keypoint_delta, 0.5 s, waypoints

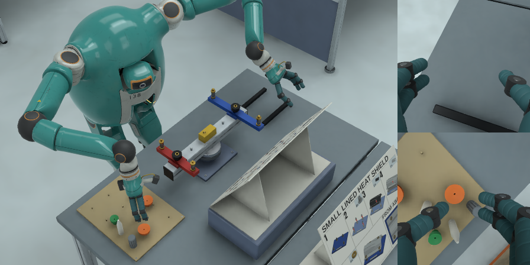R -219 1444 1022, 15 96 -25, 9 -26 -96, 37, tips 0 -28 145, 12 26 147, -12 26 147. L 334 1460 1574, 67 67 -33, -46 1 -89, 90, tips 0 54 146, 12 -53 147, -12 -53 146. Base. Camera 1560, -2 73 69, 100 3 0

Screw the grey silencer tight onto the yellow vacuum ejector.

R484534419468495556457524560t500501500i500499499m500499499 L500500500498500496502500504t500500500i500500500m500500501 B500500500
